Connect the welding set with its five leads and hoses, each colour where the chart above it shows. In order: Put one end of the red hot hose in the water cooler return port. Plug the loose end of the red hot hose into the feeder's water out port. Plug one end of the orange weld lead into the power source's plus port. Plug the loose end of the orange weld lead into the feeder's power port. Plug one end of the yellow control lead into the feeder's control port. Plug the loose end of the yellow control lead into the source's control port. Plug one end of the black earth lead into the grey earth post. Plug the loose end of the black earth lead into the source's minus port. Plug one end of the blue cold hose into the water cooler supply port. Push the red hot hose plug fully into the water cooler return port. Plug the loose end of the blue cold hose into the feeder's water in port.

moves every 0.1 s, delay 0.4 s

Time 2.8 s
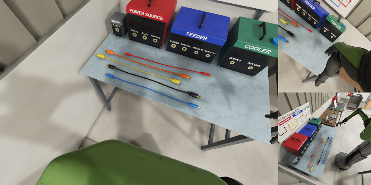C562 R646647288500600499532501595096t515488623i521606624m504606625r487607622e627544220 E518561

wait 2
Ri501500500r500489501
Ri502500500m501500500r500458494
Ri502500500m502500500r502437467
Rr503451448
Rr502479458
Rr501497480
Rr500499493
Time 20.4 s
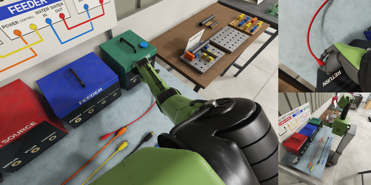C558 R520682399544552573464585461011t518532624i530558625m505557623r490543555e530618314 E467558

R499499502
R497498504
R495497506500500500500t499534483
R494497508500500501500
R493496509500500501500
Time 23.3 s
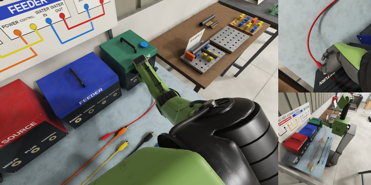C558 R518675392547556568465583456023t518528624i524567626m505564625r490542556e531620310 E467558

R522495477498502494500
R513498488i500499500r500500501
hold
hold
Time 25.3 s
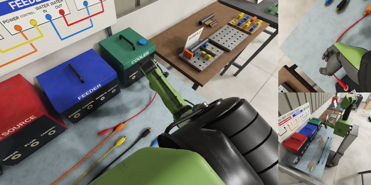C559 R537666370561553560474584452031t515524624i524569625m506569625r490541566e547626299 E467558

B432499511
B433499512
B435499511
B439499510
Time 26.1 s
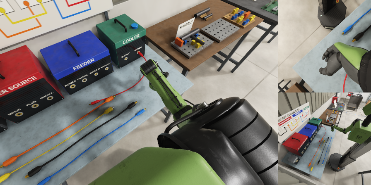C558 R537666371561552560474584452031t515524624i524569625m506569625r490541566e546626301 E467558

B484500503
B496500503
B509500510
B524500524
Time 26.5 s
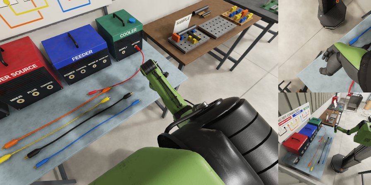C558 R537666371560552560474584453031t515524624i524569625m506569625r490541566e547626300 E467558

R497501503 B538501539
B549502551
B556503559
B560503562
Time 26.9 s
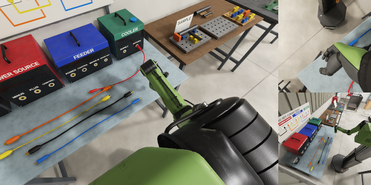C558 R536666371560552560474584453031t515524624i524569625m506569625r490541566e548626298 E467558

B560503561
B555503557
B547502549
B536501536
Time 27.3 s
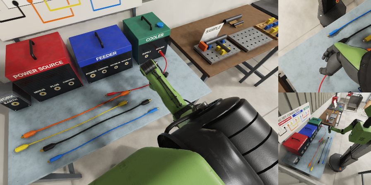C559 R536666370560553560474584452031t515524624i524569625m506569625r490541566e551626294 E467558

B522501522
hold
R503498496
hold
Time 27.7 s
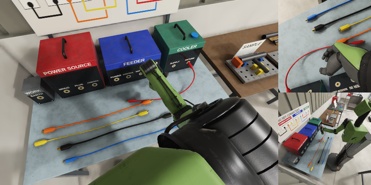C559 R537666370561553560474584452031t515524624i524569625m506569625r490541566e550626295 E467558

hold
hold
hold
hold
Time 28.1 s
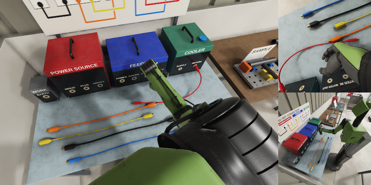C558 R537666371561552560474584452031t515524624i524569625m506569625r490541566e547626298 E467558

hold
hold
R500500500
R499501500501501500500
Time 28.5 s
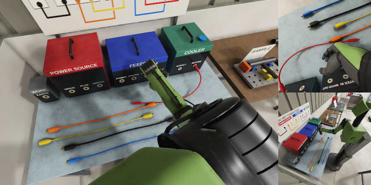C559 R537666370561552560474584452031t515524624i524569625m506569625r490541566e548626297 E467558

R497501500502504502500
R496501498505507503500
R494502497507510505500
R492504497509513507500
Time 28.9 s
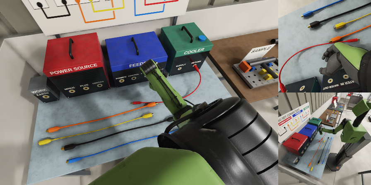C558 R537666370561552560474584452031t515524624i524569625m506569625r490541566e548626298 E467558

R490504497510514508500
R490504497509515508500
R491504497509515508500
R491504497509514509500
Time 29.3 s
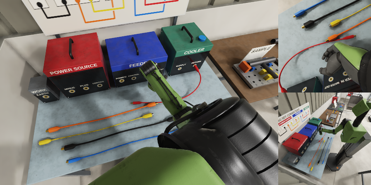C558 R535667370565551556464586463031t515524624i524569625m506569625r490541566e548626297 E467558

R491504497509514509500
R492503497508514509500
R492503498507514509500
R491503498507514510500
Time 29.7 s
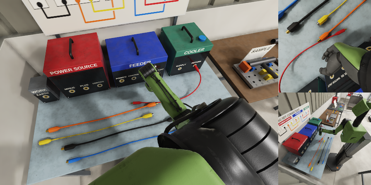C558 R531669368570552549448584485031t515524624i524569625m506569625r490541566e547627294 E467558

R491503497507515510500t500504500i500498500m500498500r500500499
R492503497507515510500t500500501i500501500m500501500r500500501
R492503497507514510500i500501500r500500501
R492503497507514511500t500499500i500501500m500501500
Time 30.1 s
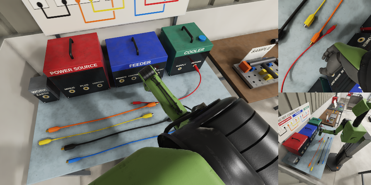C558 R527671367572557540436577507031t515524624i524569625m506569625r490541566e548628292 E467558

R492503497507514511500
R492503497506514511500
R492503497506514511500
R493503496506513511500
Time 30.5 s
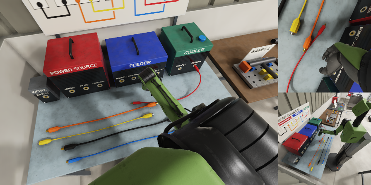C558 R523672366571564530429564529031t515524625i524570625m506570625r490540566e548629290 E467558

R493503496505513511500
R493503497505514512500
R493503497505514512500
R493503497505513512500
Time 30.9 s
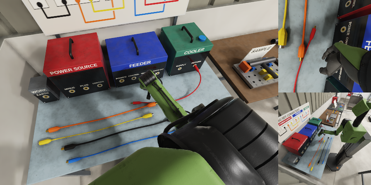C558 R520673365565573522428549550030t515524624i524570625m506570625r490541566e550630287 E467558

R493502497504513512500
R494503497504513513500t500501500
R494503497504513513500t500506499i500498500m500498500r500500498
R494503496503513514500t500501500i500500501m500501500r500500499
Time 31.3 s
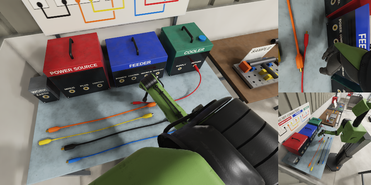C558 R517675364555582516433532567030t515524624i524570625m506570625r490541566e552630283 E467558

R493503496503513514500t500499500i500499500m500500501
R493503496503512514500r500500501
R494503496502512514500
R494503497502512514500
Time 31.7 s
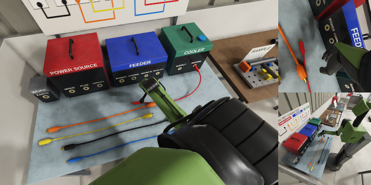C558 R514676363541591511443516581027t515527624i524569625m506569625r490541565e554630280 E467558

R494504497501512514500i500501500
R494504496501512515500
R494504496501512515500
R495504496501511515500
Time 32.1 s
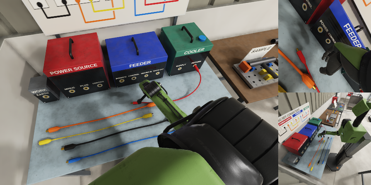C558 R511677361523597508457502590029t515525624i524568625m506569626r490541566e557631277 E467558

R494504496500511515500
R492505495499511515500
R487507493498510515500
R483509491498508513500
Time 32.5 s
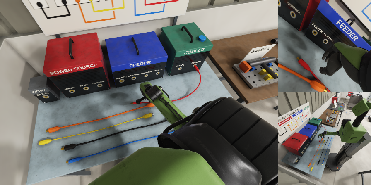C558 R508678360502600508475493596029t515525624i524569625m506569626r490541566e559630273 E467558

R480509490498504509500
R482508491498501505500
R489504495
hold
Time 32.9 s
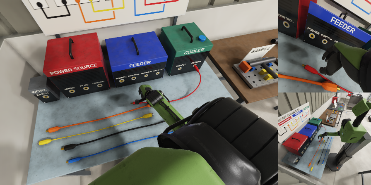C558 R503681358482598507492491599029t515525624i524569625m506569626r490541566e559631269 E467558

R500500500
hold
hold
hold
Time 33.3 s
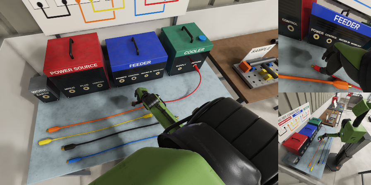C558 R497683355475597505494493600029t515525624i524569625m506569626r490541566e555632266 E467558

R499500500
R499501500
hold
hold
R500509500499500499500
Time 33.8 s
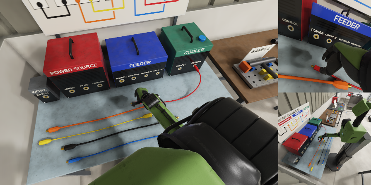C558 R497683355475597505494493600029t515525624i524569625m506569626r490541566e555632266 E467558

R500517501
R499520501498500499500
R499519501
R500516501499500499500
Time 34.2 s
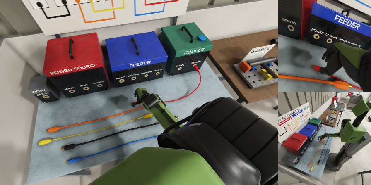C558 R497684355475597505494493600029t515525624i524569625m506569626r490541566e554633266 E467558

R501512500499500499500t500503500i500496500m500496499
R500506499t500504500i500498500m500497499
Rt501516496i499493498m500491497r500500498
Rt500502500i500499500m500499500r500499500
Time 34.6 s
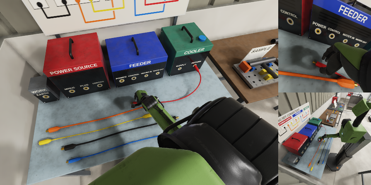C558 R497693355476597502494496600029t515525624i524569625m506569626r490541566e551633268 E467558

Rt501509498i499494499m500495499r500500498
Rt502520492i499488497m499489496r500500497
Rt504532485i498483494m499484493
Rr500500497
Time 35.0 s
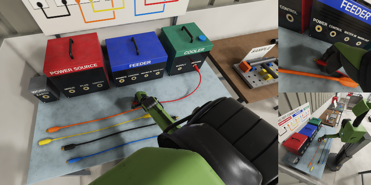C558 R497695355477597502493497600015t516534623i523564624m507563624r490541565e550633268 E467558

Rt503531485i497482494m499483493r500500497
hold
Ri498482493m499483492r500501497
hold
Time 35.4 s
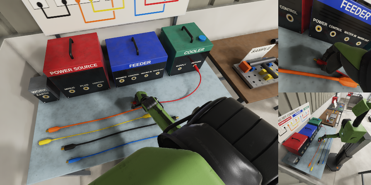C558 R497695355477597502494497600012t516535623i524563625m506562624r490540562e550633268 E467558

hold
Rt504532484r500501498
hold
hold
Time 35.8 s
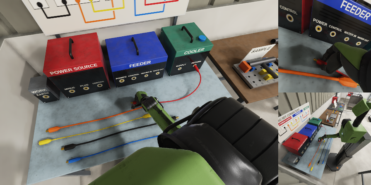C558 R497695355477597502494497600012t516535623i524562625m507561625r490541559e550633268 E467558

R501489500501500500500
R503478501502500500500
R508473504504500500500
R512475507504500499500
R508484505
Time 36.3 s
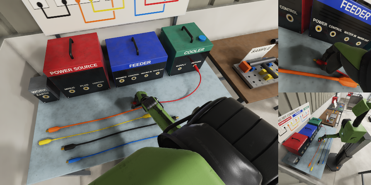C558 R497694355477597502494497600012t516535623i524561625m507561625r490542556e550633268 E467558

hold
R500500500500500500500
hold
hold
